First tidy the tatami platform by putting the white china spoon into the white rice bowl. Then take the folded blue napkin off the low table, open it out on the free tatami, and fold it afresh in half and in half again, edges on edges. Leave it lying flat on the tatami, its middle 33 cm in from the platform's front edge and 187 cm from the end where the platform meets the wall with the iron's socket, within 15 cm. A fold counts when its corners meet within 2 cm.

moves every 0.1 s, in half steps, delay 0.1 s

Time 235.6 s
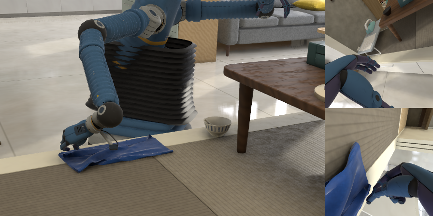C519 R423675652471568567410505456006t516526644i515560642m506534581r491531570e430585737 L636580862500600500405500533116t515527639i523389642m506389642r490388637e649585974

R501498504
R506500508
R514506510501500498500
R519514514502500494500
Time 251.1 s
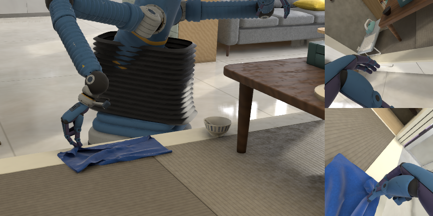C519 R425674661506600498411505454000t516530645i515546641m507535571r491536558e391557768 L636580862500600500406500533116t515527639i523389642m506389642r490388637e649585973

R490494520470500483500
R490498520470500483500
R487500521470500483500t499508500i501493498m500500496
R488502519470500483500
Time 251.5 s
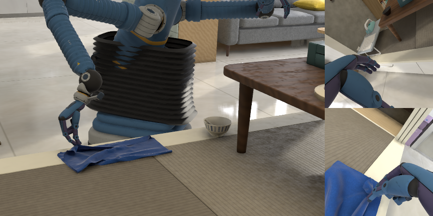C519 R423674663518595476412505453000t516531644i515546641m507536571r491536558e381556778 L636580862500600500406500533116t515527639i523389642m506389642r490388637e649585973

R488502519470500483500i501493497
R488504519468500482500t499509500
R488506519468498482500m500501496
R490508520470498483500
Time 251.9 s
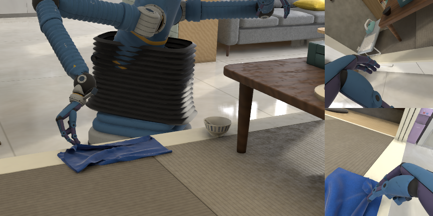C519 R422675666529585456413505452000t516531644i515546642m506536570r491536558e371563790 L636580862500600500406500533116t515527639i523389642m506389642r490388637e649585973

R488510519470498483500t499508499
R488512517470498483500
R488516517468498482500
R491516516470498483500
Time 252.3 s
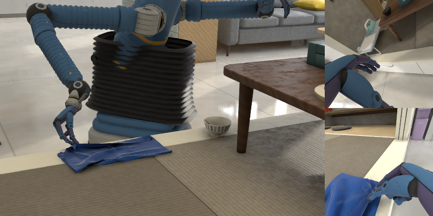C519 R420677669540569440414505449000t516531644i515546642m506537569r491536558e361581804 L636580862500600500406500533116t515527639i523389642m506389642r490388637e649585973

R492512512477500485500i501492497
R495506509486500492500
R496502505493500496500
hold
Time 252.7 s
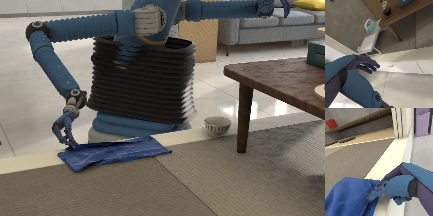C519 R419679671546554430415505448000t516531644i515546642m506537568r491536558e356602816 L636580862500600500406500533116t515527639i523389642m506389642r490388637e649585973

hold
R499494502
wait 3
R498496501
R495498503
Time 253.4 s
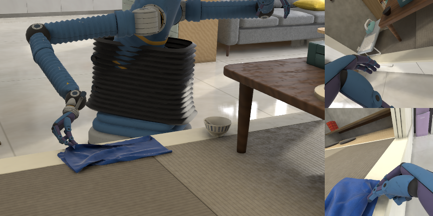C519 R419679671547553429415505448000t516531644i515546642m506537568r491536558e355604817 L636580862500600500406500533116t515527639i523389642m506389642r490388637e649585973

R492502506502500501500
R489502509
R489500509501500502500
R492500506
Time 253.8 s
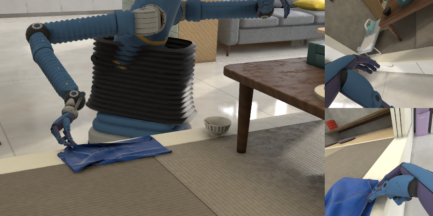C519 R417680672547554430415506448000t516531644i515546642m506537568r491536558e355603818 L636580862500600500406500533116t515527639i523389642m506389642r490388637e649585973

hold
hold
hold
hold
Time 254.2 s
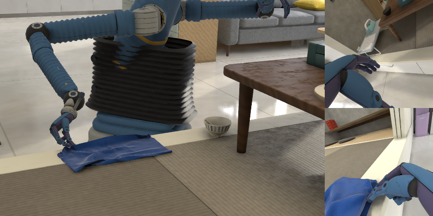C519 R416681672546554430415505448000t516531644i515546642m506537568r491536558e355603818 L636580862500600500406500533116t515527639i523389642m506389642r490388637e649585973

hold
R498496501
hold
hold
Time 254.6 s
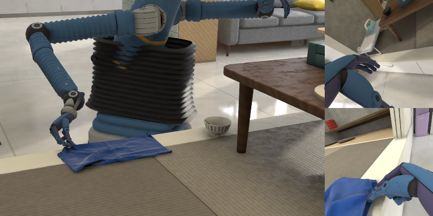C519 R416681672546554430415505448000t516531644i515546642m506537568r491536558e355603819 L636580862500600500406500533116t515527639i523389642m506389642r490388637e649585973

hold
hold
hold
Rt499507500i501495498m501500499r500499501
Rt499499500i500504499m500500502r500498505
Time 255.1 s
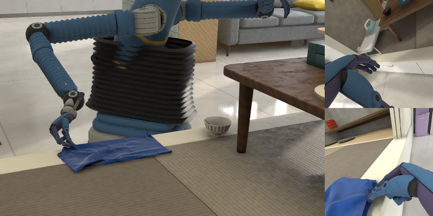C519 R416681672546554430415505448000t516531644i515546642m506537568r491536558e355603819 L636580862500600500406500533116t515527639i523389642m506389642r490388637e649585973

Rt499492500i500513500m500496506r500499508
Rt499490500i500515500m500498510r500497510
Ri500512501r500497508
Ri500505500r500498504
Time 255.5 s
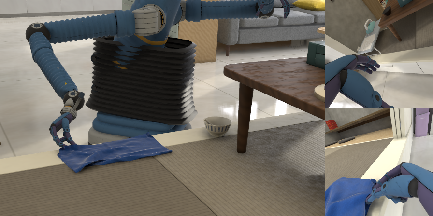C519 R416681672546554430415505448007t517524644i515560642m506534575r491532568e355603819 L636580862500600500406500533116t515527639i523389642m506389642r490388637e649585973

Ri500501500
Rm500500503
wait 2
R498492506e502492494
R497486511502500501500e499474498
R501470519507500504500e498440491
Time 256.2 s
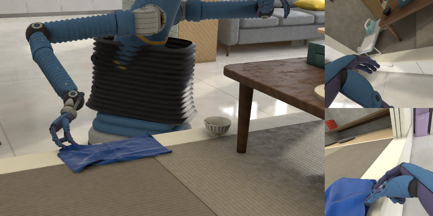C519 R416681673546554430415505448011t516522644i515562642m506534578r491531570e355602819 L636580862500600500406500533116t515527639i523389642m506389642r490388637e649585973

R508456523514500508500e504410478
R520450518521500513500e514394460
R532450512528498517500e524392447
R542450506532498518500
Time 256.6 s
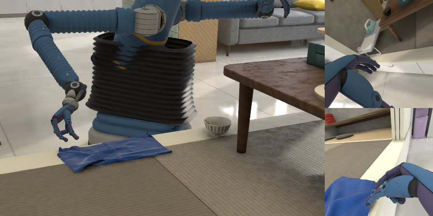C519 R417674677543563435414505449011t516522644i515562642m506534578r491531570e356585816 L636580862500600500406500533116t515527639i523389642m506389642r490388637e649586973

R538454507530500517500
R529464507523500513500
R517476505514500508500
R508486502507500504500
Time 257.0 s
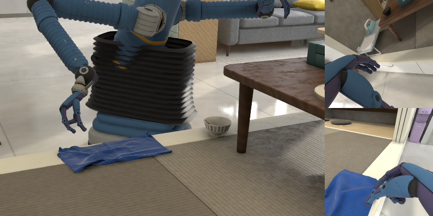C519 R425666679534579450414505449011t516522644i515562642m506534578r491531570e363563804 L637580862500600500406500533116t515527639i523389642m506389642r490388637e649585973

Rm500501503
hold
hold
R496494499501494502500t499498499
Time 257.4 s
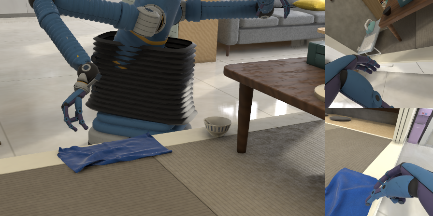C519 R426665679533582453414505449011t516522644i515562642m506534579r491531570e365559802 L636580862500600500405500533116t515527639i523389642m506389642r490388637e649585973

R493494496503488503500m500500502
R488494492505480506500
R485494487505472510500
R482494484507468512500
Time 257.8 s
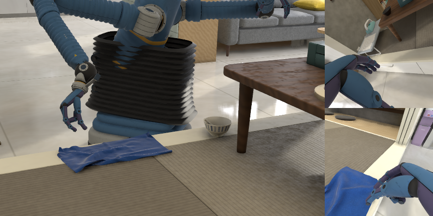C519 R425665678534584457418504443010t517523644i515562642m506534580r491531570e366556802 L636580862500600500406500533116t515527639i523389642m506389642r490388637e649585973

R482494484507466511500
R482492484507466511500
R482492484507466511500
R482494484509466511500
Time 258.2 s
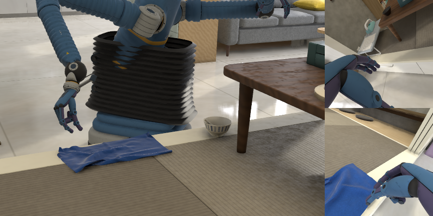C519 R421665675536589471434501425010t517523644i515562642m506534580r491531570e372546798 L636580862500600500406500533116t515527639i523389642m506389642r490388637e649585973

R482494484509466511500
R484494485507468511500
R481494486507468511500
R480498483506466508500m500500502
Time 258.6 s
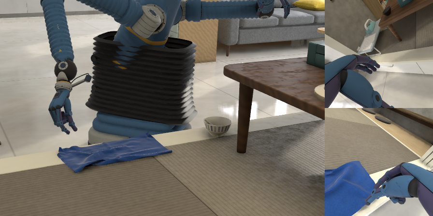C519 R417665673534593485455502411010t517523644i515562642m506534580r491531570e385532789 L636580862500600500406500533116t515527639i523389642m506389642r490388637e649585973

R477500480505466504500t499497498
R473506479504466495500
R469508478503468489500
R465512479502472480500
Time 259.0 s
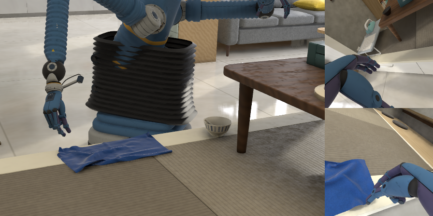C519 R413666669533594497478505403008t517526644i515562642m506534580r491531570e400525777 L637580862500600500406500533116t515527639i523389642m506389642r490388637e649585973

R465516479499474475500
R464518481499478470500
R464520481499480468500
R467520479499480470500
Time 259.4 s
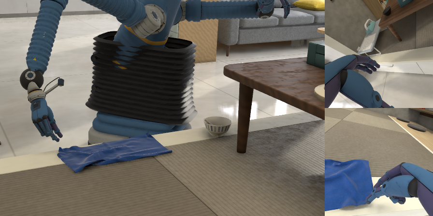C519 R406670665549587506499508400007t517526644i515562642m506534581r491531570e400537769 L636580862500600500406500533116t515527639i523389642m506389642r490388637e649585973

R468518480498482472500
R476512484499486477500
R486506492498490485500
R494500498
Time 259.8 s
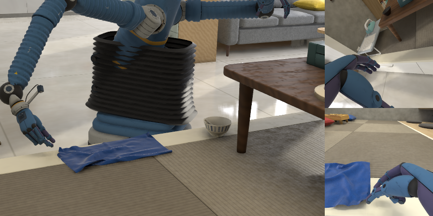C519 R401674661564576513513506401007t517526644i515562642m506534581r491531570e397554763 L636580862500600500406500533116t515527639i523389642m506389642r490388637e649585973

hold
R499496502
hold
hold
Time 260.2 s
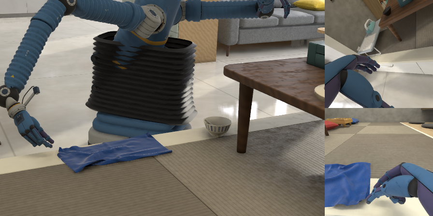C519 R400674660565574514515505401007t517526644i515562642m506534581r491531570e397557763 L636580862500600500406500533116t515527639i523389642m506389642r490388637e649585973

hold
R501496502502504501500
R503496505501510502500
R506496508502520507500e496474513
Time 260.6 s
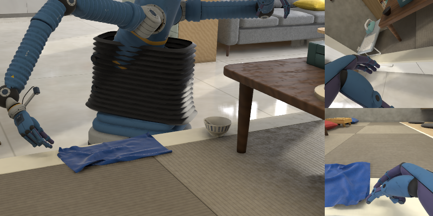C519 R400674660565574514514506401007t517526644i515562642m506534581r491531570e397557763 L636580862500600500406500533116t515527639i523389642m506389642r490388637e649585973

R509494511505530510500e496460520
R511494512505534510500
R514496510505534512500
R514498510505534512500
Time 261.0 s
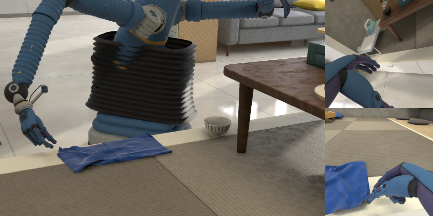C519 R402674662563578504495509401007t517526644i515562642m506534581r491531570e395548767 L636580862500600500406500533116t515527639i523389642m506389642r490388637e649586973

R514496510505534512500
R511496512505534512500
R514496510507534512500
R514496510507534511500
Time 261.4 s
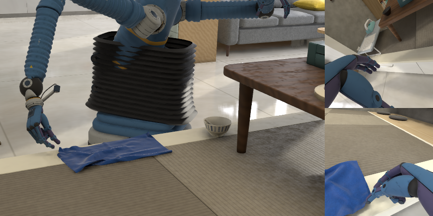C519 R405675663555583492469511405007t517526644i515562642m506534581r491531570e394540773 L636580862500600500406500533116t515527639i523389642m506389642r490388637e649585973

R515498511505532510500
R514498510505532512500
R514498510507532512500
R514496510507534512500
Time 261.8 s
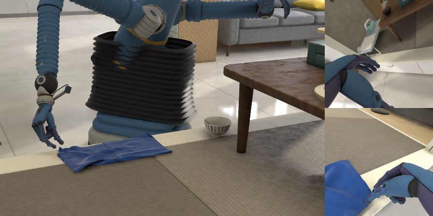C519 R407676664545588483447512416007t517526644i515562642m506534581r491531570e387541781 L636580862500600500406500533116t515527639i523389642m506389642r490388637e649586973

R516496509505534512500
R514496508505534512500
R514498508505534512500
R514498508505534512500
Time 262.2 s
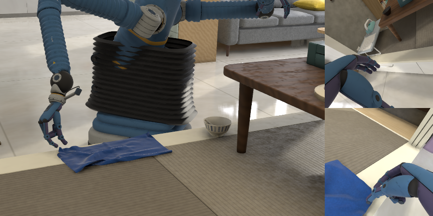C519 R409676666533592477427509433007t517526644i515562642m506534581r491531570e381546785 L636580862500600500406500533116t515527639i523389642m506389642r490388637e649586973

R515498507505532512500
R510498507506524508500
R507498504505514506500
R501496502501506502500
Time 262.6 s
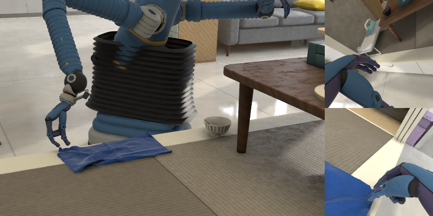C519 R411676667520595475413506451007t517526644i515562642m506534581r491531570e384546781 L636580862500600500406500533116t515527639i523389642m506389642r490388637e649586973

hold
hold
R500496500500500500500
hold
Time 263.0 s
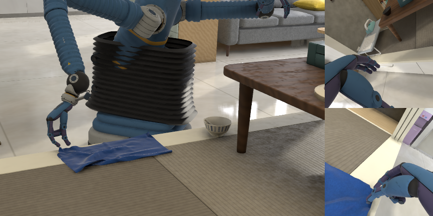C519 R412676667519595475412505453007t517526644i515562642m506534581r491531570e385546780 L636580862500600500406500533116t515527639i523389642m506389642r490388637e649585973

hold
R499500502
R499506502
R501512502499500502500
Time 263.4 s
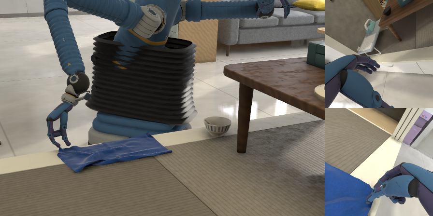C519 R412677667519595475412505453007t517526644i515562642m506534581r491531570e385546779 L636580862500600500406500533116t515527639i523389642m506389642r490388637e649586973

R501516502
R501518502498500501500
R499516502498500501500t498494499
R499510502
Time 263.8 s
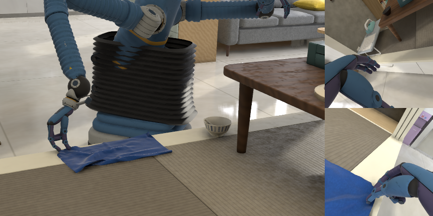C519 R412681667517595474412503453007t517526644i515562642m506534581r491531570e385548778 L636580862500600500406500533116t515527639i523389642m506389642r490388637e649586973

R499502502
Rm501500500
Rt498495500
R499498502t497495500
Rt497495500
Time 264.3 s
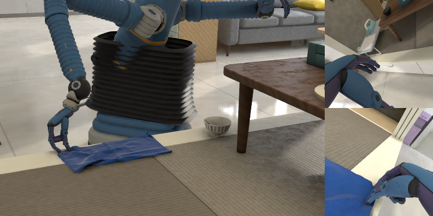C519 R412682667517595474412503453010t517523644i515562642m507534581r491531570e386549777 L636580862500600500406500533116t515527639i523389642m506389642r490388637e649586973

Rt497498500
Rt498504500i500497500m500501500
Ri500496500
Rt498505500i500495500
Rt498505500i500495500
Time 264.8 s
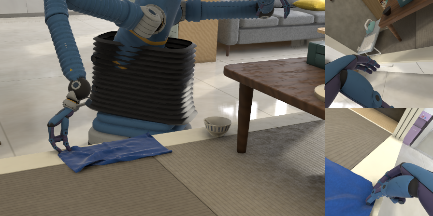C519 R412682667517595474412503453008t517524645i515559642m506534580r491531570e386549777 L636580862500600500406500533116t515527639i523389642m506389642r490388637e649586973

Ri499495500
Rt498504500i499495500
Rt498504500i500495500
Ri500494500
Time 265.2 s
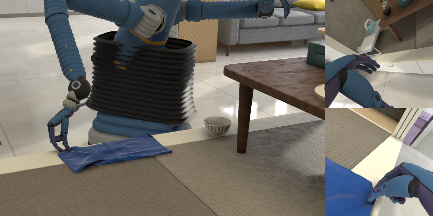C519 R412682667517595474412503453002t516527645i515553642m507534580r491531570e386549777 L636580862500600500406500533116t515527639i523389642m506389642r490388637e649586973

Rt498504500i500494500
Ri500494500
Ri500494500
Rt499504499i501494499
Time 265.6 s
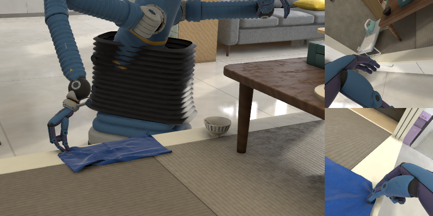C519 R412682667517595474412503453000t516528645i515546643m506535580r491531570e386549777 L636580862500600500406500533116t515527639i523389642m506389642r490388637e649585973

hold
Rt498505500i500498500
Rt498505500i500498500
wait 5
Rt498500500i500497499
Rt499505500i501493497m500499499r500500499
Rt499506500m500500496r500500496
hold
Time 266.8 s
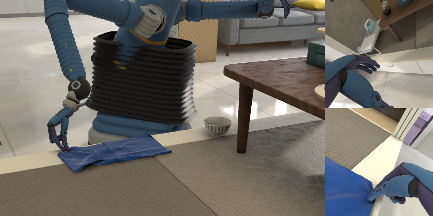C519 R412682667517595474412503453000t516529644i515541643m506535580r491531570e386549777 L636580862500600500406500533116t515527639i523389642m506389642r490388637e649585973

Rm500500496r500500496
Rm500500496r500501496
hold
Rm501500496r500501498
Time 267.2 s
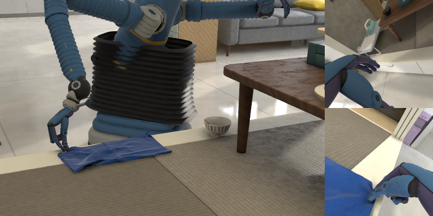C519 R412682667517595474412503453000t516529644i515541642m506535577r491532564e386549777 L636580862500600500406500533116t515527639i523389642m506389642r490388637e649585973

Rr500502498
hold
R498498499m500500496
R499498498
R498498493
R497496491m500500496
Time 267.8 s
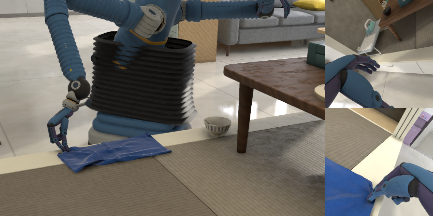C519 R412682667517595474412503453000t516529644i515541642m506535575r491534561e386549777 L636580862500600500406500533116t515527639i523389642m506389642r490388637e649585973

R496496493
R497496495
Rm501500496
hold
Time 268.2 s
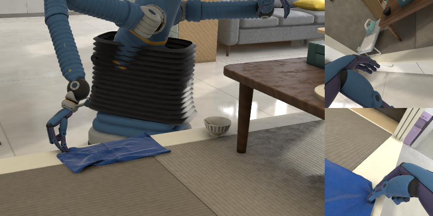C519 R411682665517595474412503453000t516529644i516541642m506536574r491534561e386550776 L636580862500600500406500533116t515527639i523389642m506389642r490388637e649585973

hold
Rm500500497
Rt498502500i500502499m500499499r500499502
Rt499497500i500513500m500499504r500498506
Rt498494500i499519500m500498505r500498508
Rt498493500m500499505r500499506
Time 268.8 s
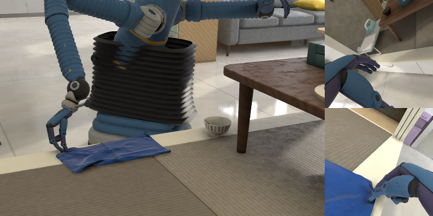C519 R411682665517595474412503453000t516528644i516548642m506535576r491532566e386550776 L636580862500600500406500533116t515527639i523389642m506389642r490388637e649585973

Rt498494500m500500503
Rt498495500
Ri500501500
hold
Rt497498500
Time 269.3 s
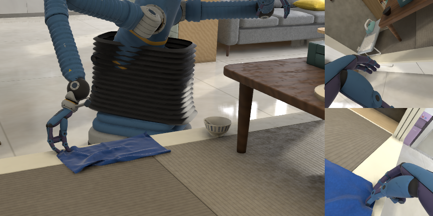C519 R411682665517595474412503453010t515522644i515561642m506534579r491532570e386550776 L636580862500600500406500533116t515527639i523389642m506389642r490388637e649586973

hold
hold
Rt497499499
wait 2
R500482500502498501500
R499466498504494501500
R501444490506484502500t498499500
R505432483508474502500t499500500
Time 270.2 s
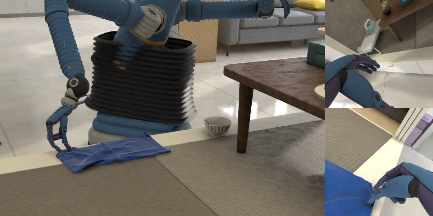C519 R411678665517596476413504451010t515522644i515561642m506534579r491532570e387548777 L636580862500600500406500533116t515527639i523389642m506389642r490388637e649586973

R511442476508468502500
R514466473505466504500
R514482469503464503500t499500500
R516488469501464502500m500500502
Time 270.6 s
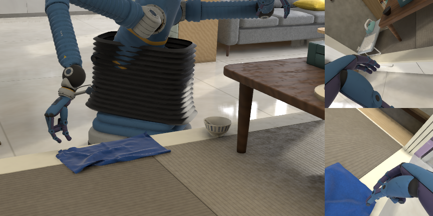C519 R414669660519597486427504432010t516523644i515561642m506534579r491532570e389542778 L636580862500600500406500533116t515527639i523389642m506389642r490388637e649586973

R517488470501464502500t499500499e510512482
R517488470501464502500
R516490469502466501500m500501502
R516492469500466500500t499498499
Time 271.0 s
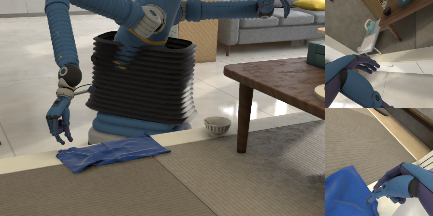C519 R418668653520598493447504415008t516525644i515561642m506534579r491532570e391542775 L636580862500600500406500533116t515527639i523389642m506389642r490388637e649585973

R516494469501466496500
R516496469500466494500m500500502
R514498469498468491500t499497499e475570492
R511498470498472491500e470582495
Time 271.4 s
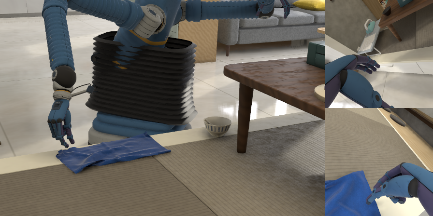C519 R421667647524597499469506405007t516525644i515561642m506534580r491532570e390548773 L636580862500600500406500533116t515527639i523389642m506389642r490388637e649585973

R510500474499474489500e467594498
R509502476500476487500
R509502476500476487500
R509504478498478485500t499497498
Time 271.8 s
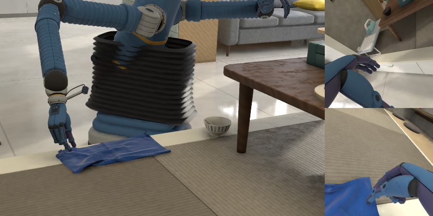C519 R424668641531595504488508401007t516525644i515561642m506534580r491532570e383566773 L636580862500600500406500533116t515527639i523389642m506389642r490388637e649585973

R509506478499478483500m500501502
R508508475499478481500
R509510471500478479500
R509510471500476479500m500500502
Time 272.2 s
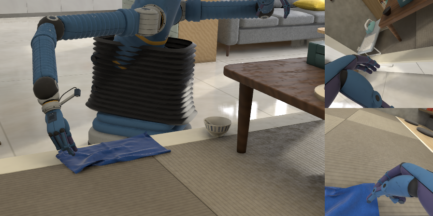C519 R427670636542590510506508400005t517528644i515561642m506535581r491532570e381588772 L636580862500600500406500533116t515527639i523389642m506389642r490388637e649585973

R511510472499476477500
R511510472499476477500
R506506479499482483500
R506500487501490490500
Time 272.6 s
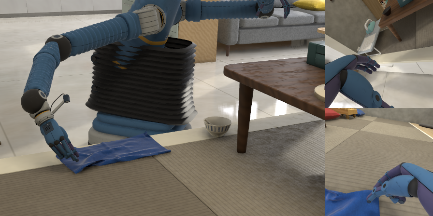C519 R430673630554582518524506403005t517528644i515561642m506535581r491532570e389607765 L636580862500600500406500533116t515527639i523389642m506389642r490388637e649585973

R501496496501496496500m500500501
hold
hold
hold
R499496502
